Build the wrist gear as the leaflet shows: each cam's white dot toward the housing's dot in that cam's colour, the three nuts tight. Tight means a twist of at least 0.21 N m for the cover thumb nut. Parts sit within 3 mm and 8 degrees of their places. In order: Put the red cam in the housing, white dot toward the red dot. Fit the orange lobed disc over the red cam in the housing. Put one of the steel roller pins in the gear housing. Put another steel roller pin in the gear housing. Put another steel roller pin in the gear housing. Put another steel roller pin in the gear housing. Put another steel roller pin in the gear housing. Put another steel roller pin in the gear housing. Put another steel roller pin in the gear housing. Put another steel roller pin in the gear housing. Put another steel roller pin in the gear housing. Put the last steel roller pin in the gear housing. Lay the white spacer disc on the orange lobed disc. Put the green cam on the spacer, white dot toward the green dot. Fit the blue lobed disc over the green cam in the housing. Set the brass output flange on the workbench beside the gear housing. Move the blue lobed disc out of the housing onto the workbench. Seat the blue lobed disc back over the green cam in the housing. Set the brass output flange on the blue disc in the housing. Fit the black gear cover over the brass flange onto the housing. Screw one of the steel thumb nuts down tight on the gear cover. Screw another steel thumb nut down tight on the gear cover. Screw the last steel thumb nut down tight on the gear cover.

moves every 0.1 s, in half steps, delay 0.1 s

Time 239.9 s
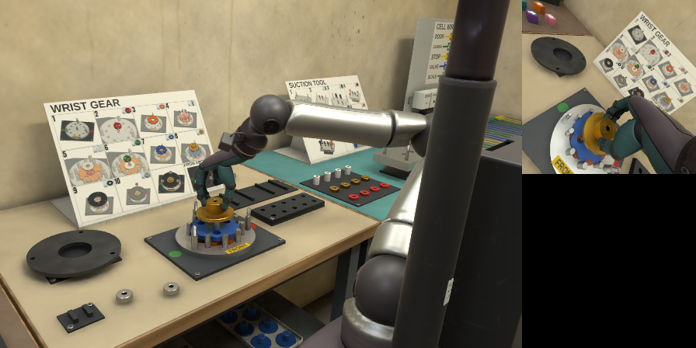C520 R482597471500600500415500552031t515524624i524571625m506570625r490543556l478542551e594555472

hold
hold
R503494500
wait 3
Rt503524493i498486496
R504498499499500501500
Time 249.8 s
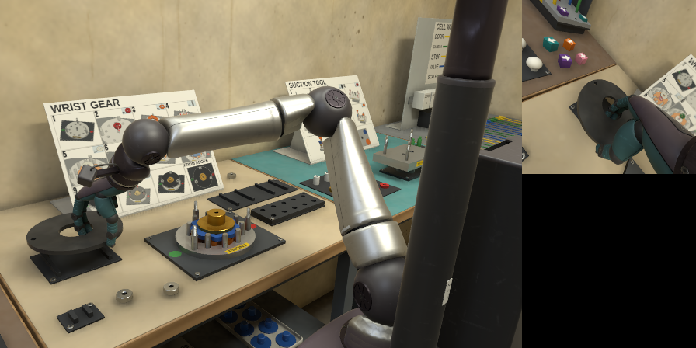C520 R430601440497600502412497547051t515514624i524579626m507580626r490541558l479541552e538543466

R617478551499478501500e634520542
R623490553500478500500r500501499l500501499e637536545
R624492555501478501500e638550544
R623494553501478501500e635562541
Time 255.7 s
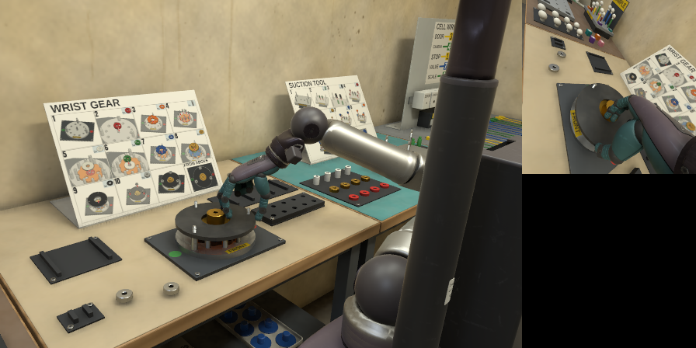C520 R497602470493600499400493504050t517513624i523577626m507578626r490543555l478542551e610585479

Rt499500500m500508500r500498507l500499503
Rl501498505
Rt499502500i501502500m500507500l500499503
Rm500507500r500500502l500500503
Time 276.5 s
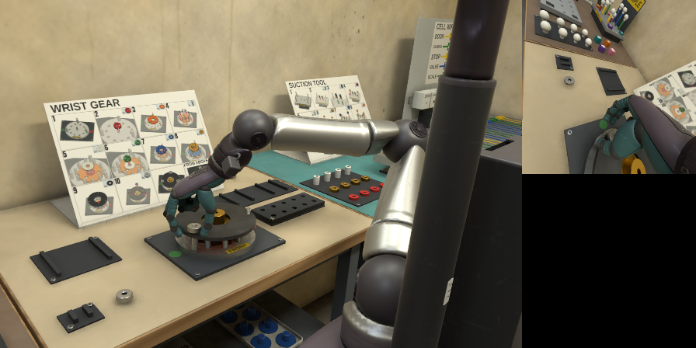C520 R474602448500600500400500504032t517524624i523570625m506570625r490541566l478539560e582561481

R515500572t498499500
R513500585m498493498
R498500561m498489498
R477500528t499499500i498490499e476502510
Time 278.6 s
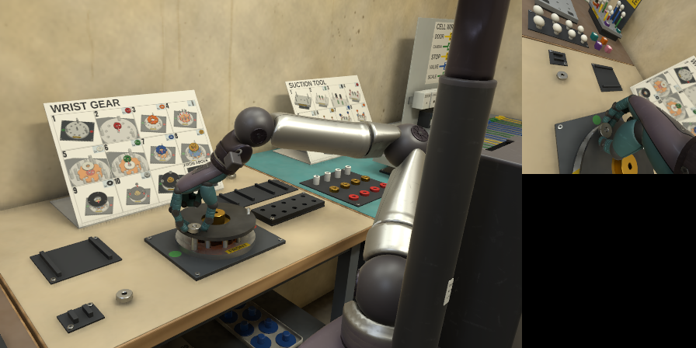C520 R472602454500600500400500504024t515525624i523564625m507564625r490541566l478539560e584564482

Rt503530490i498488496m499486494r500500497l501500497
Rt504538484i498482493m499482491
Rr500500497l501500497
Rt505537484i497481493m499482491r500500497l501500497
hold
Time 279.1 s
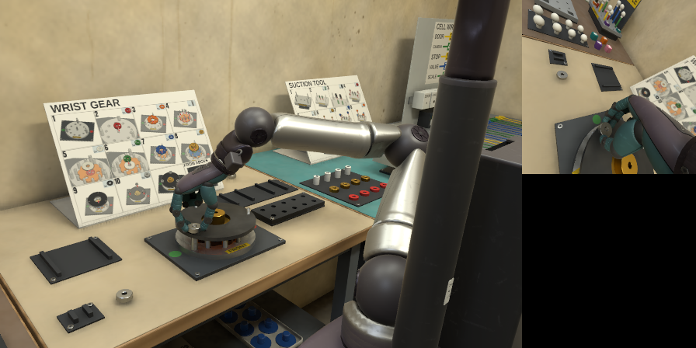C520 R473603454500600500400500504019t514529624i524563625m506562624r490541562l479539556e584564482

R501498496500502500500r500500497l500500498
R500496497500508500500m500484492r499500497l500500498
R500496497500514500500
R500496497501518501500
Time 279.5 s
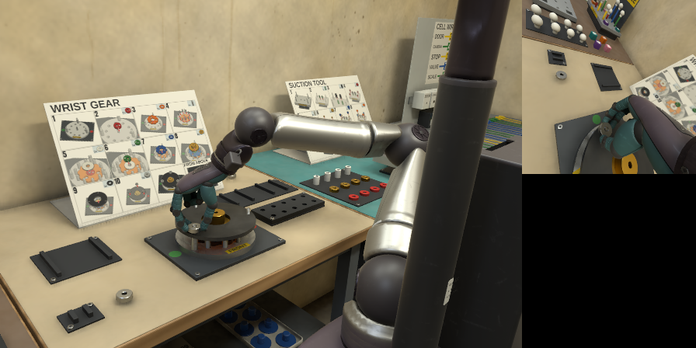C520 R473602454500600500400500507018t514529624i524563625m505561624r490540559l479539553e584563482

R500496497501518501500r500501498l500501499
R500496497500518500500
R500498497500518500500
R501498499500518500500t508537483r500501499l500501499e499478487
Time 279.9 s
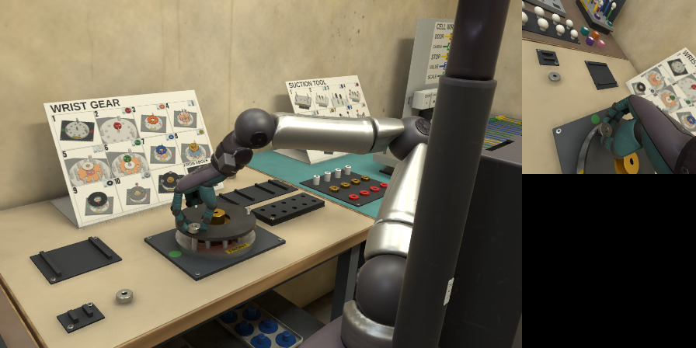C520 R473602454500600500401500517018t512529624i524562625m505562625r490541557l479540552e584559479

R501496499500520500500
R500496500500520500500
R500498500500520500500t510537483m500482492r500502499l500501499
R500498500501518501500
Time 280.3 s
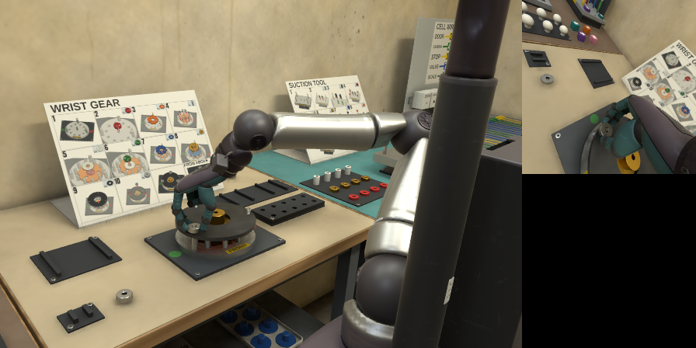C520 R472602454500600500404500527018t512529624i524562625m506562625r490542556l478541551e584555477

R500498500501516501500
hold
R501498499
hold
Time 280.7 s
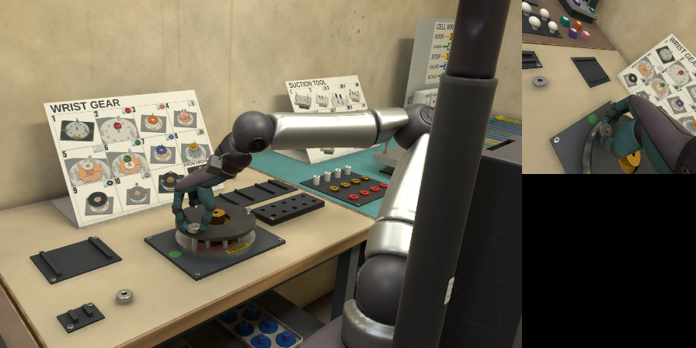C520 R472602454500600500406500535019t512529624i524562625m508563625r490543556l478542551e584551474

hold
R501498499500504500500t511537483m497481491
R500496500499508499500
R500496500499512499500
R500496500500512500500
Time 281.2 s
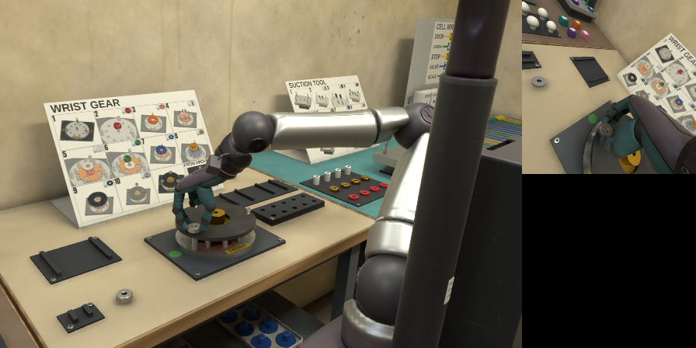C520 R473602454500600500407500536018t513529624i524562625m505562625r490543556l478542551e584550473

R501498499500514500500
R501498499500512500500
R500498500500510500500
hold
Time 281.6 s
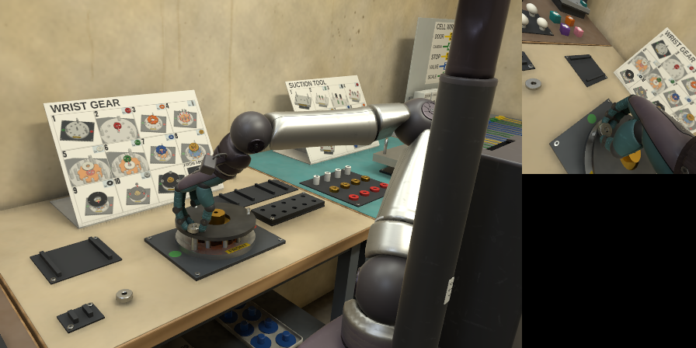C520 R473602454500600500410500543018t514529624i524562625m505561625r490543556l478542551e584548471

hold
hold
R500496500500504500500
R500496500500508500500
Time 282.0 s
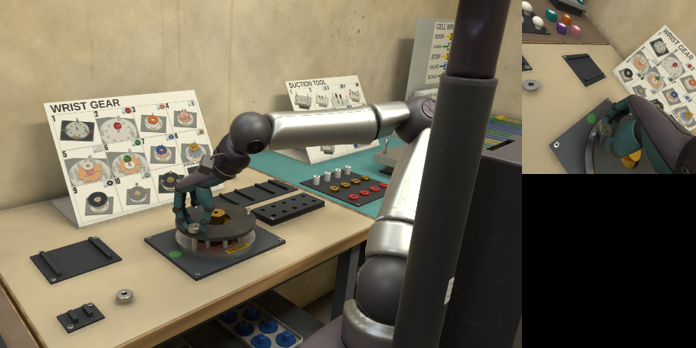C520 R472602454500600500410500544018t514529624i524562625m505561625r490543556l478542551e583547470

R500496500500512500500t511538482i496481492m501484491
R500496500501514501500e496490490
R501496499501514501500
R501496499500512500500
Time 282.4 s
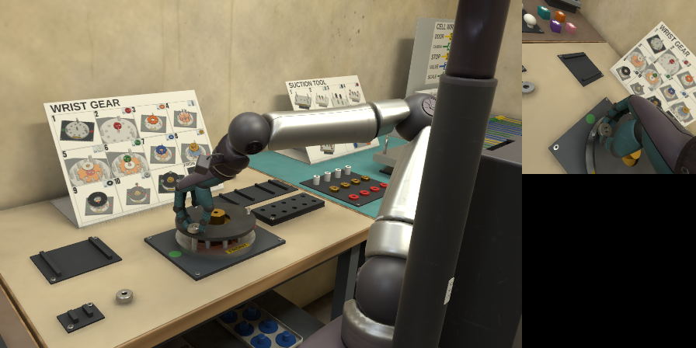C520 R472602454500600500413500550019t514528624i523562625m507561625r490543556l478542551e583545469

hold
R501496499500506500500
hold
hold
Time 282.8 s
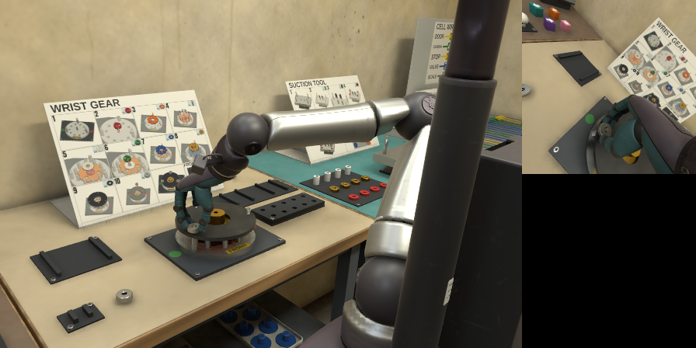C520 R473602454500600500415500553019t514528624i523562625m507562625r490543556l478542551e582544468

hold
R501496499500504500500
R501496499500506500500
R501496499500508500500
R501496499500510500500
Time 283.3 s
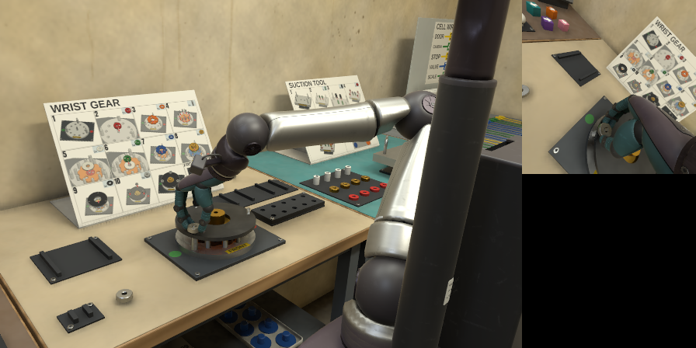C520 R473602454500600500416500555019t514528624i523562625m507562625r490543556l478542551e582544467

R501496499500510500500
R501496499500510500500
hold
hold
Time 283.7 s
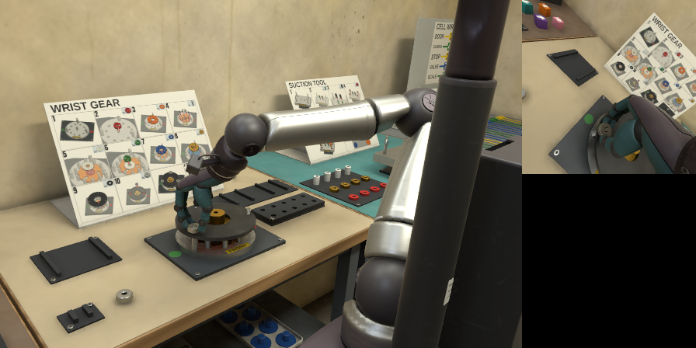C520 R473602454500600500419500559019t514528624i523562625m508562625r490543556l478542551e581542465

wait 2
R501496499500504500500
R501496499500508500500
R501496499500510500500
R501496499501510501500
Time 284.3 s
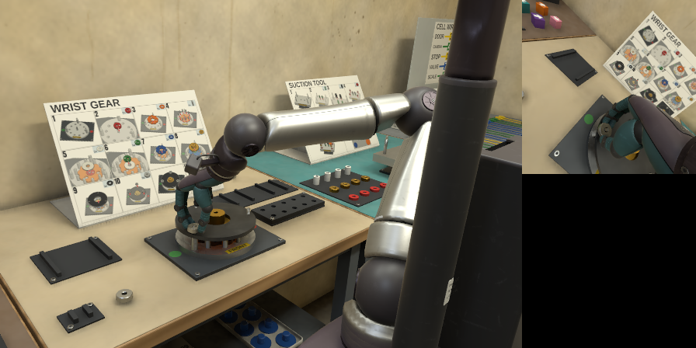C520 R473602454500600500420500560019t514528624i523562625m508562625r490543556l478542551e581541464

R501496499501510501500t512538482i498481493m498483492
R501496499500510500500
R501498499500508500500
hold
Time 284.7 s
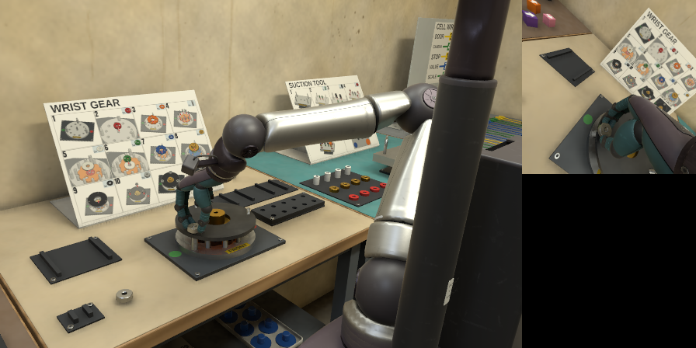C520 R473602454500600500423500564019t514528624i524562625m508562625r490543556l478542551e580539463

hold
hold
R500498500500504500500
R500498500500506500500
R500498500500510500500
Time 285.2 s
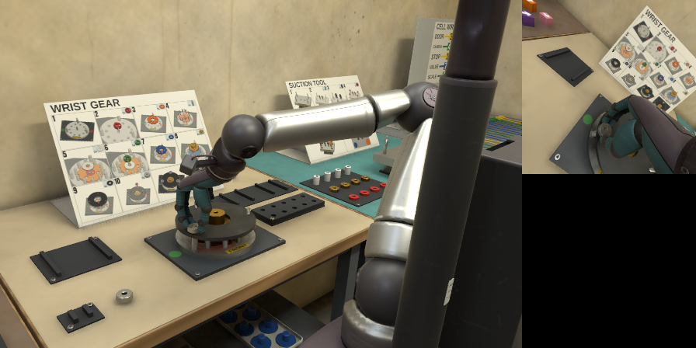C520 R473602454500600500425500566019t514528624i524562625m508562625r490543556l478542551e580539462

R501498499500510500500t513538481m497482491
R501498499500510500500
R500498500500510500500
Rt513538482i496481492m502485493
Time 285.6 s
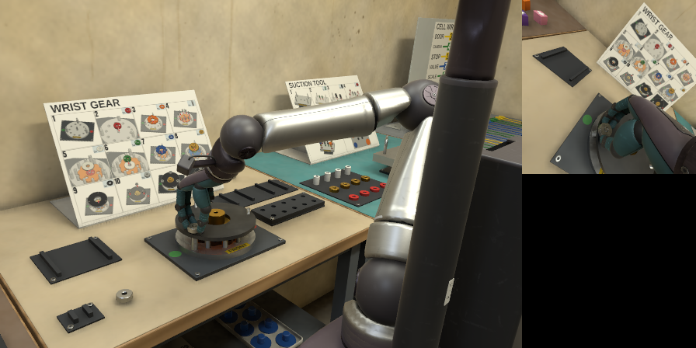C520 R473602454500600500427500569018t514529624i524562625m504561625r490543556l478542551e579537460

Ri496480491m503488494
hold
hold
R497496497500502500500
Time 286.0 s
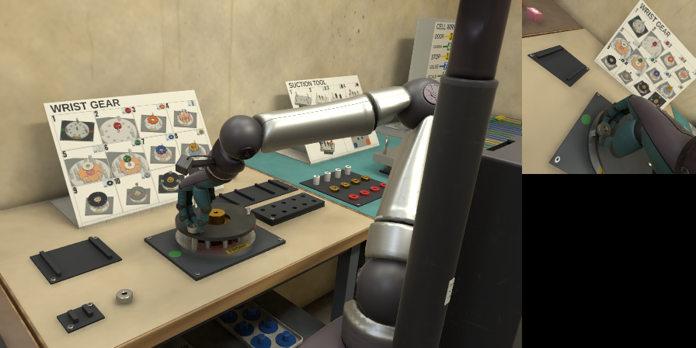C520 R473602454500600500430500571018t516529624i523564625m506560625r490543556l478542551e579537459

hold
hold
R496496496500504500500
R496496496500508500500t509538482m499487493
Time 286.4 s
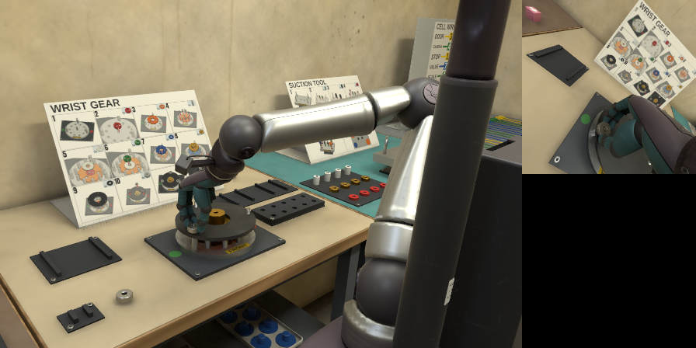C520 R473602454500600500430500571018t516529624i523564625m506560625r490543556l478542551e579536459

R496496496500512500500
R497496497499512501500
R497496497499512501500
R497496497500512500500
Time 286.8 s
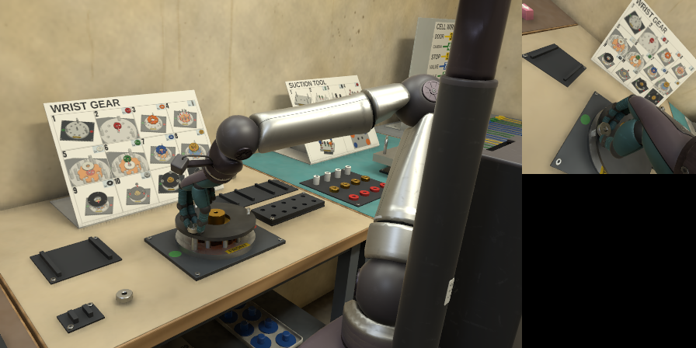C520 R473602454500600500434500575017t514529624i523563625m505559624r490543556l478542551e578535457

hold
hold
hold
hold
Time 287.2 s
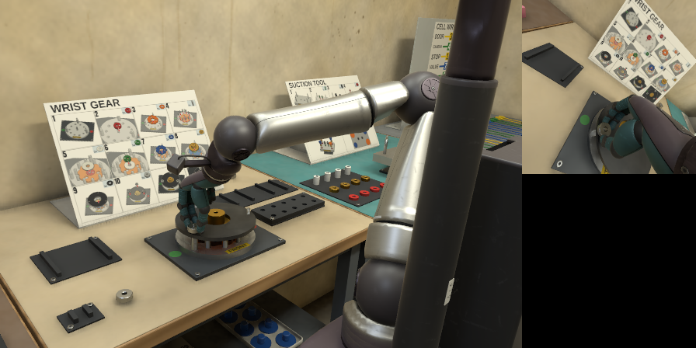C520 R473602454500600500437500578017t514529624i523563625m505560624r490543556l478542551e577533456

R499496499499504501500
R499496499499506501500
R499496499500508500500
R499498499500510500500
R499498499500510500500
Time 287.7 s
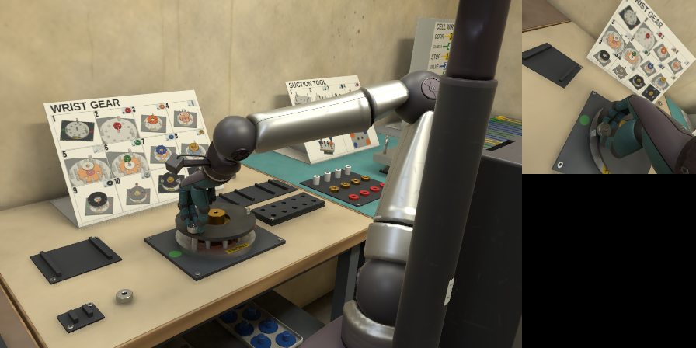C520 R473602454500600500439500580017t513529624i523563625m505560624r490543556l478542551e577533455

R499496499500510500500
hold
hold
hold
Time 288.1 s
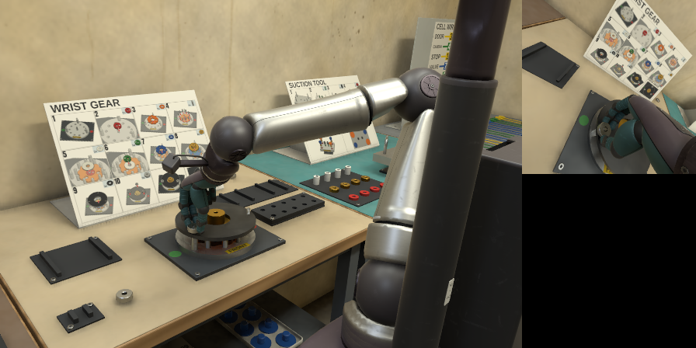C520 R473602454500600500443500582017t513529624i523563625m505559624r490543556l478542551e575532453

R501500499500500500500t514537482i497479491m501488494
hold
hold
hold
hold
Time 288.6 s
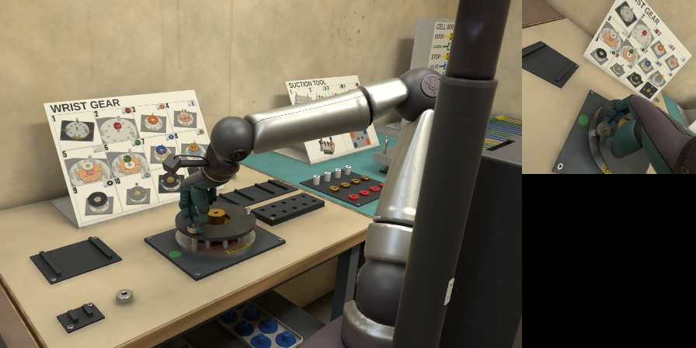C520 R473602454500600500443500582017t514529624i523564625m507559624r490543556l478542551e576532453

R497498497t508525491i498486495m499492497
R497496497t502506498i500496499m500498499
R496496496499502501500t500498500i500501500m500502500
R497496497t501497500i500504500m500504500
Rt502494500i500507500m500508500r500499501l500500501
Rt502490500i500512500m500514500r500498504l500498504
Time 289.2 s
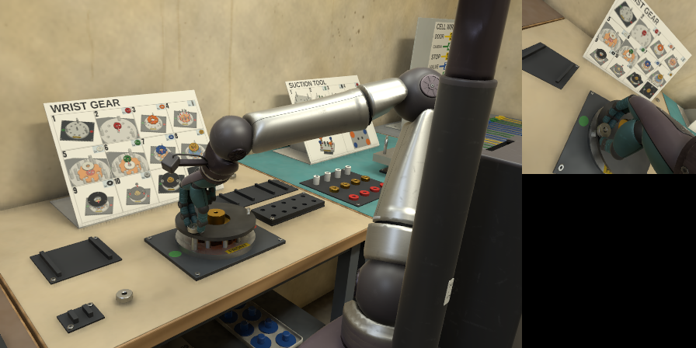C520 R473602454500600500443500582024t513525624i523566625m506563625r490543556l478542551e575531453

Rt502491500i500507500m500513500l500499503
Rt501497500m500507500r500498506l500499504
Rm500501500r500500504
Ri501500500r500500503l501498504
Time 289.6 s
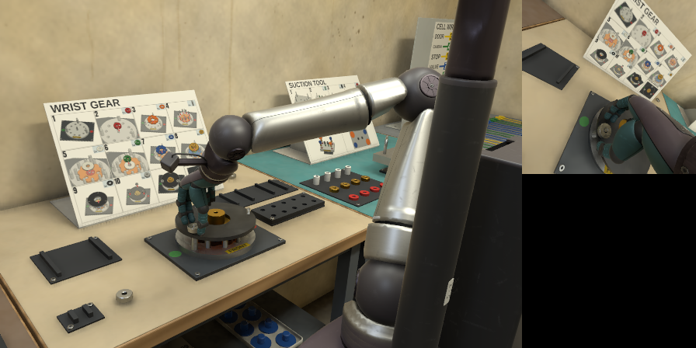C520 R472602454500600500443500582043t515517624i523575625m506576625r490541561l478541555e575531453

Rr500500502
Rr500500502l501499503
R501498499
Rt500501500r500500502
R501496499l500500501
hold
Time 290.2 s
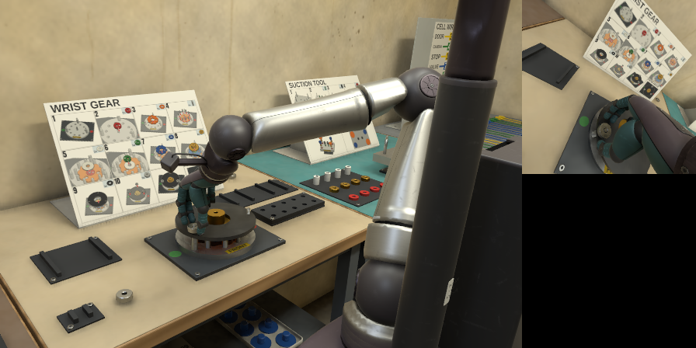C520 R473602454500600499443500582041t515519624i524575625m506575625r490541565l479539559e575531453

hold
hold
R503498500501486501500
R501500499501470501500
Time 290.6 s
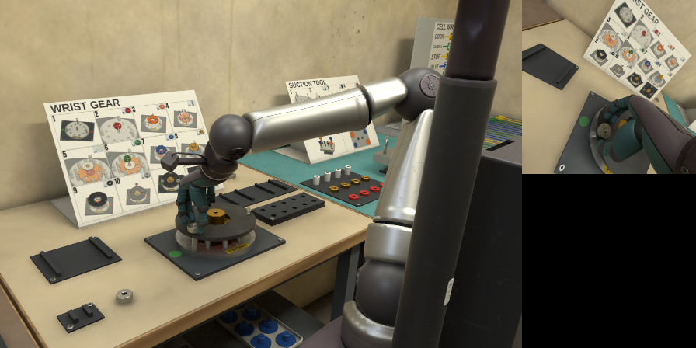C520 R473602454500600500443500582040t515519624i524575625m506575625r490541566l479539560e575531453

R503500500500458500500
R503502500500454500500
R501500499500454500500
R501500499500454500500
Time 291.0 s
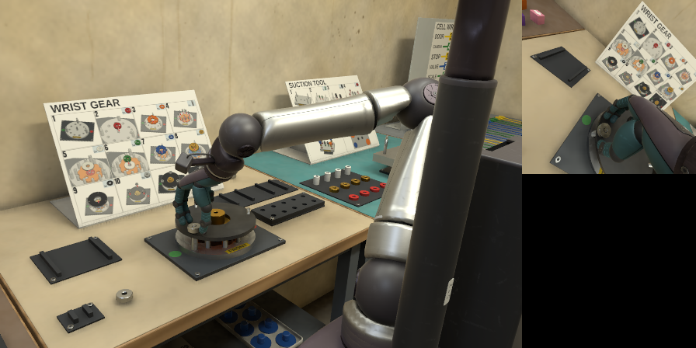C520 R473602454500600500426500567040t515519624i524575625m506575625r490541566l479539560e579537459

R501500499500454500500e521558558
R501500499500454500500
R500500500500454500500
R501500499500454500500
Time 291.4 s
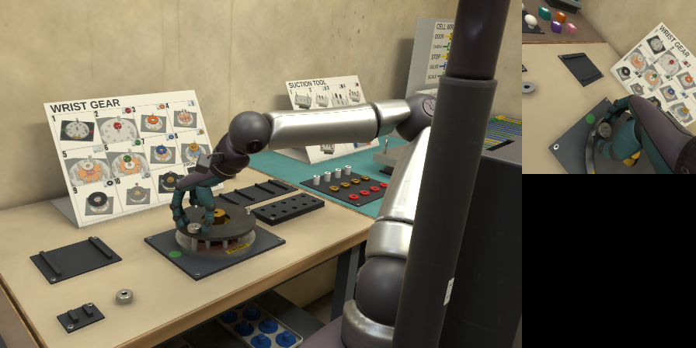C520 R473602454500600500411500546040t515519624i524575625m506575625r490541566l479539560e583546468

R500500497500454500500
R500500497501456501500
R500500497501468501500
R501500499
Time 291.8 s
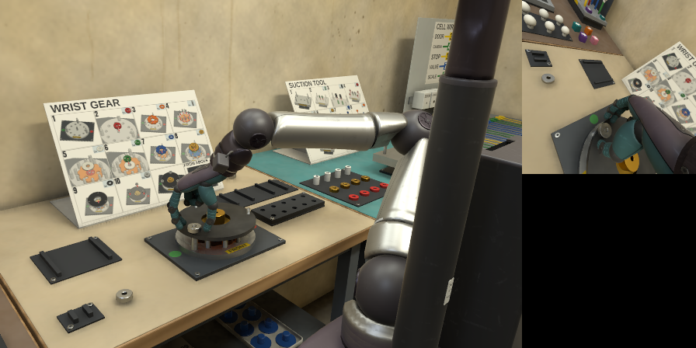C520 R472602454500600501402500521040t515519624i524575625m506575625r490541566l479539560e584555476

hold
hold
hold
Rt500504500i500495500m500496500
hold
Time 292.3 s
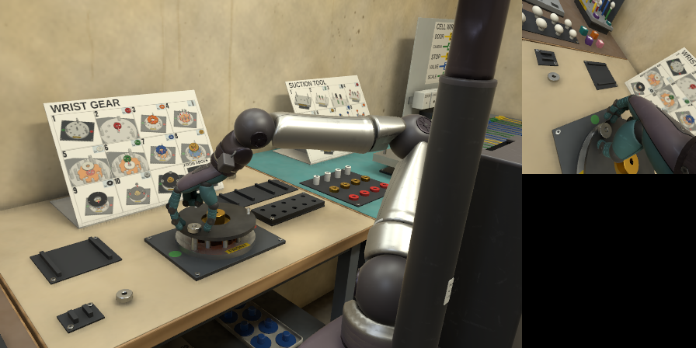C520 R472602454500600501401500517040t515519624i524574625m506575625r490541566l479539560e585558478

Rm500496500
Rt500503500i500495500m500496500
Rt500503500m500496500
Ri500495500m500496500
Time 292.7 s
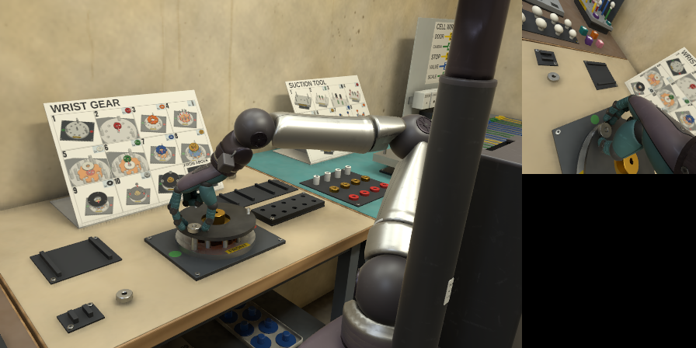C520 R472602454500600501401500517030t516524624i524568625m506569625r490541566l479539560e585558478

Rt499503500i500495500m500496500
Rt499503500i500495500m500496500
Rt500503500i500495500m500496500
Rt500499500i499500500m500496500
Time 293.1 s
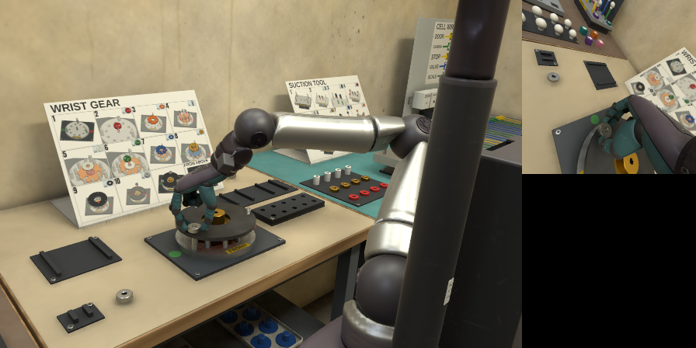C520 R472602454500600501401500517023t515526624i524563626m506564625r490541566l479539560e585558478

Rm500499500
Rt501514497i498492498m500495498r500500499l500500499
Rt503528491i498484495m499489495r500500497l501500497
Rt503528491m499488495
Rt503527490i498484494m499488494r500500497l501501497
Rm500488495r499500497l501501497
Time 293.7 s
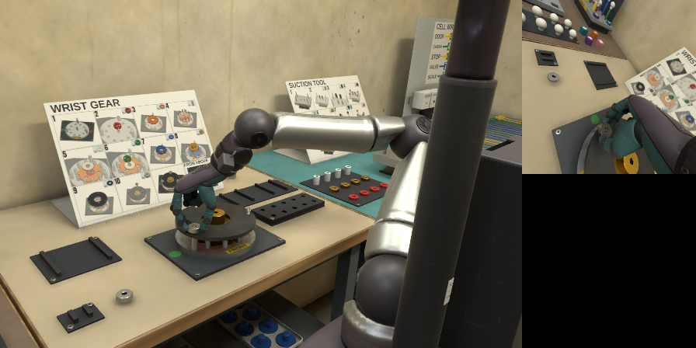C520 R472602454500600501401500517019t515528624i524562626m506562625r490541563l479539557e585558478

hold
R501498499500502500500r500500497l500500498e499504504
R501498499499508499500r500501497l500500498
R501498499499512499500
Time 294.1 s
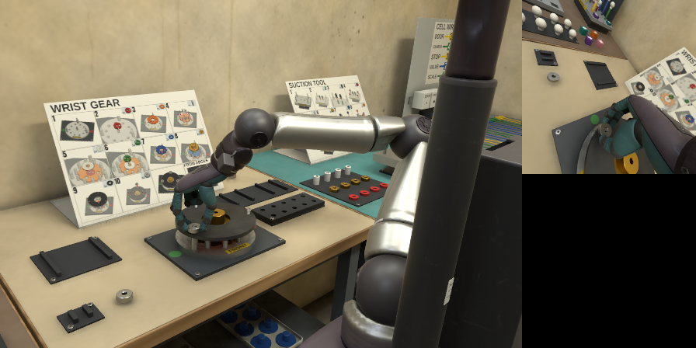C520 R472602454500600501401500517019t515528624i525562626m506562625r490541560l479540554e585558478

R501498499500516500500r500501497l500501498
R501498499500516500500
R501498499500516500500
R501498499500518500500t505529489i496484494m499487494r499501499l500501499
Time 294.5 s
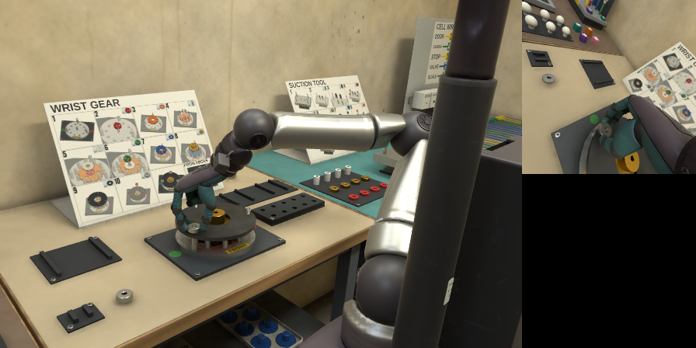C520 R472602454500600500403500524019t514528624i525561625m507562625r490542557l479541552e584555477

R501498499500518500500t506532487i496482493m499485493
R503498500500518500500t507536485i495481492m499483492
R501498501500518500500t508537483i496480491m499482491
R501498501500514500500t509537483i496480492
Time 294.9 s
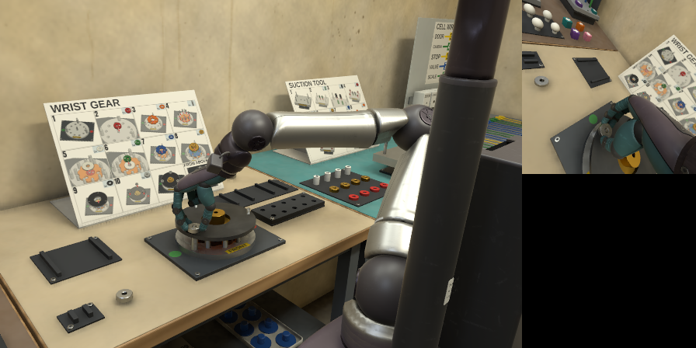C520 R472602454500600500406500534018t512528624i525561625m507562625r490542556l478542551e584551474

Rt510538483
hold
hold
Rt512538483
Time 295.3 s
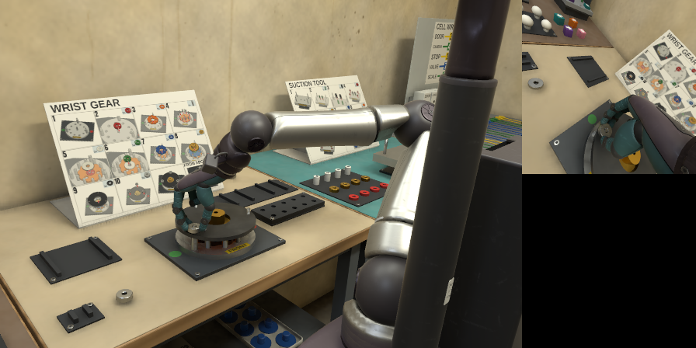C520 R472602454500600500408500539018t512528624i526559625m508562625r489542556l478542551e584549472

hold
R501498499500502500500
R501498499500506500500
R501498499500510500500t512538482i494481491
R501498499500512500500
R503498500500512500500t513539482i494480491
hold
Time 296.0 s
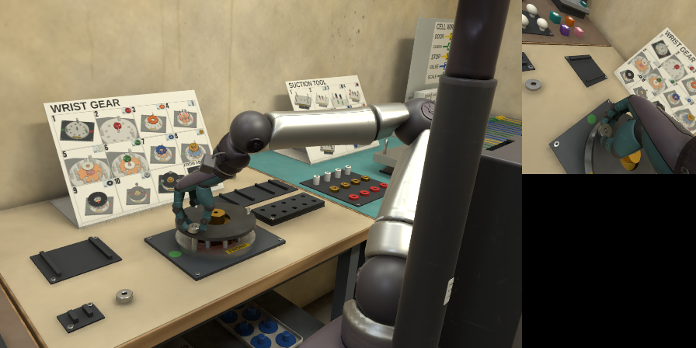C520 R472602454500600500409500543018t512528624i526560625m508562625r489542556l478542551e583548470

R503498500501506501500
Rt515539482m497481491
hold
hold
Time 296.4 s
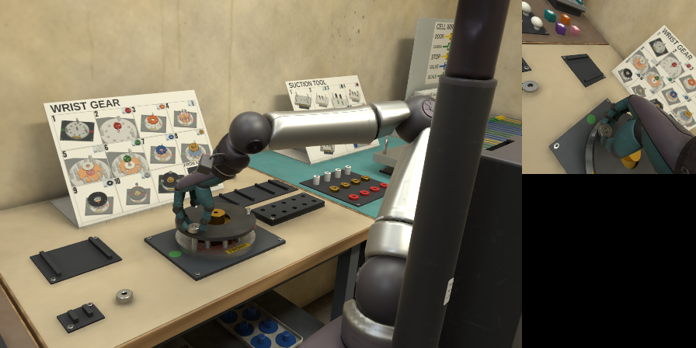C520 R472602454500600500411500545018t512528624i526560625m508563625r489542556l478542551e583546469

R503500500500506500500t516539481
R503500500500510500500
R503498500500512500500
R501498499500512500500
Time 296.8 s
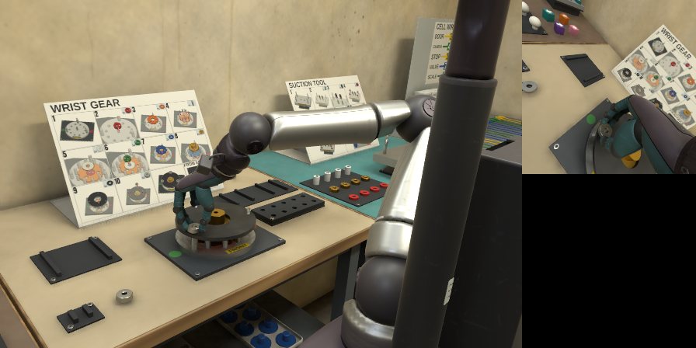C520 R472602454500600500412500547018t513528624i526560625m507562625r489542556l478542551e583546469

hold
hold
R501500501500504500500t517539481i494479491
hold
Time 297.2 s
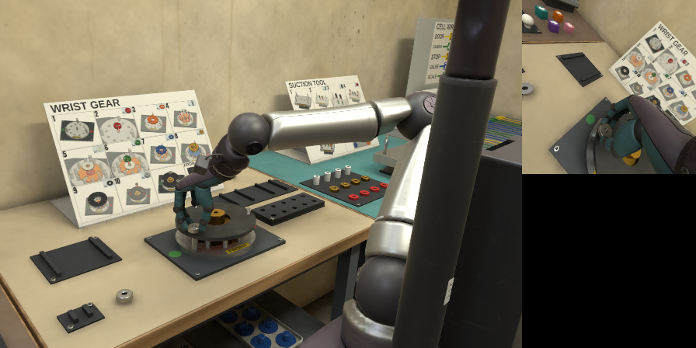C520 R472602454500600500414500551018t513528624i526560625m507563625r489542556l478542551e583544467

hold
R503500500
Rt507522493i500488496m499492496
R500498494t497500500i501499500m500501501
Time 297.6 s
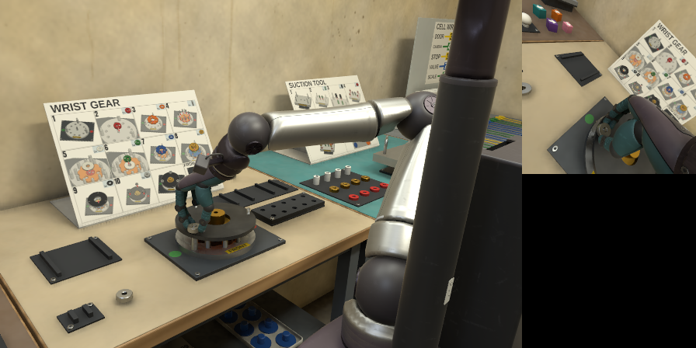C520 R473602455500600500414500551019t517527624i520563626m507560624r489542556l478542551e583544467

Rt497498500i501501500m500504501e496502501
Rt499496500i500503500m501506501
Rt501492499i500510499m501511499r500499502l500499501
Rt501490499i501513498m500512499r501497503l501498503
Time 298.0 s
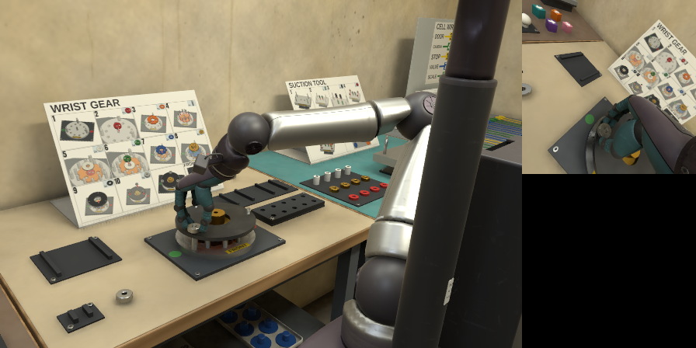C520 R472602454500600500414500552025t514525624i522565626m507564626r489542556l478542551e583544467

Rt501495500i502508499m499508500r500498506l501498505
Rt500499501m499503501r500499504l501499503
Rt500502501i501499501r500500503l500500502
Rm500499500r500500502l500500502
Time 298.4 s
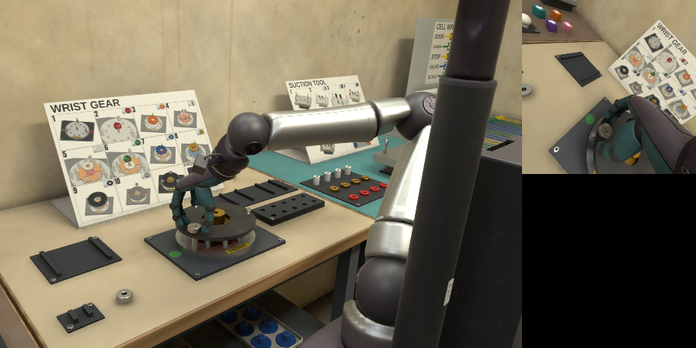C520 R472602454500600500414500552043t515517624i523575625m506575625r490540561l479539555e583544467

R501498499r500500502
R501496499r500500502
Rr500500502l500500502
Rr500500502
Rr500500502
